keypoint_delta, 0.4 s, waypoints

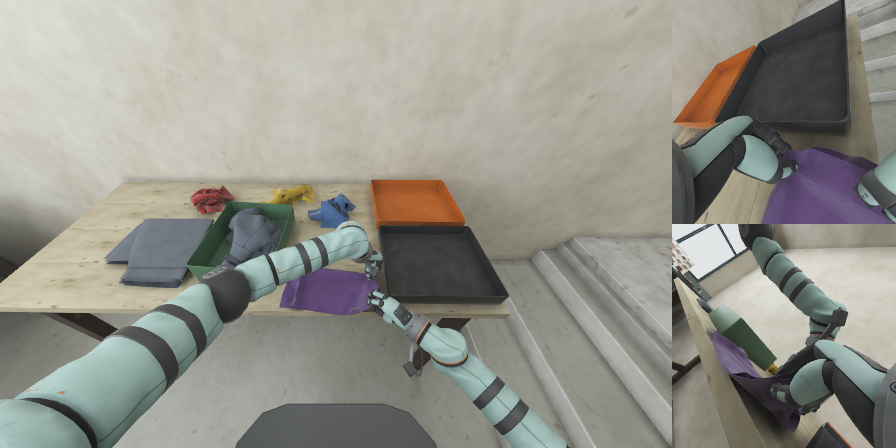R 94 580 282, -53 67 52, -47 -75 47, 1, tips 13 32 103, 18 44 105, 3 47 104. L 108 589 375, -3 97 -23, -70 -18 -69, 1, tips 13 -32 104, 18 -43 105, 3 -47 105. Base. Head 0 40. Camera 1428, 0 70 71, 100 0 0

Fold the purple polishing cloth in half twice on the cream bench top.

R513479522495503488497511483t501505498i499497498m500499500 L506478516500504513497501503t500498500i500502500m500500500 B500500500
